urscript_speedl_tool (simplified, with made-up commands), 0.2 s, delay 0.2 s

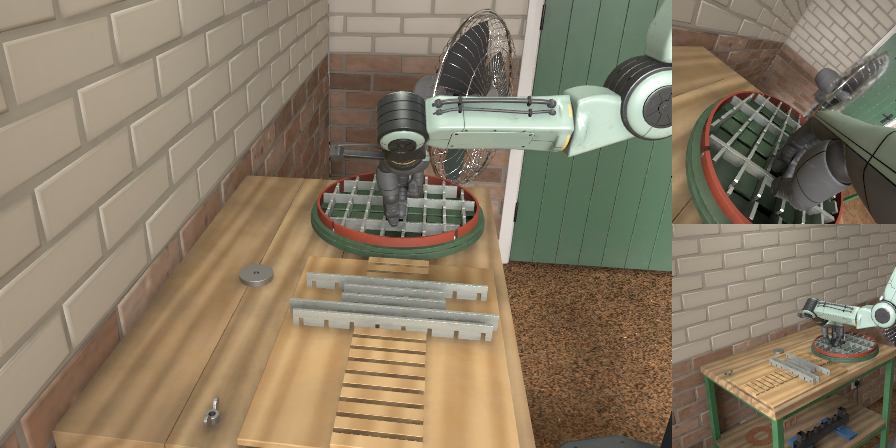R 101 468 990, 4 99 12, 17 -12 98, 6, tips 19 44 148, 30 69 150, 8 69 149, -13 48 76. Base. Camera 514, 0 44 90, 100 1 0

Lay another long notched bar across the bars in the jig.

speedl(in_tool([-0.004, -0.031, -0.067, 0.13, 0.02, 0.00]), a=5)
rq_move(239)
set_thumb([0.000, 0.000, 0.000])
set_index([0.000, 0.000, 0.000])
set_middle([0.000, 0.000, 0.000])
set_ring([0.000, 0.000, 0.000])
set_base([0.000, 0.000, 0.00])
